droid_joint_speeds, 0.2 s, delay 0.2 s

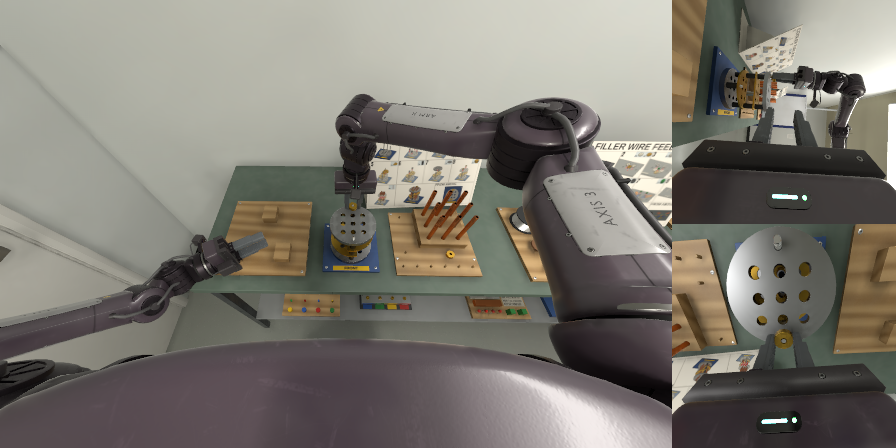R joints 94 10 -109 67 -75 10 147, 558 -51 1022, 0 0 -100, -2 100 0, 25. L joints 27 80 -84 107 32 42 -32, 415 198 1051, 48 -88 0, 0 0 100, 28. Torso joints 863. Base. Head 0 56. Camera 125 3 1562, 56 0 -83, 0 -100 0

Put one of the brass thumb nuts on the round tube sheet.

[0.01, 0.02, 0.01, 0.04, 0.00, -0.01, 0.02, 0.64, -0.01, 0.01, 0.00, 0.01, 0.01, 0.00, -0.01, 0.75, 0.001, 0.000, 0.000, 0.00, 0.00, 0.00]
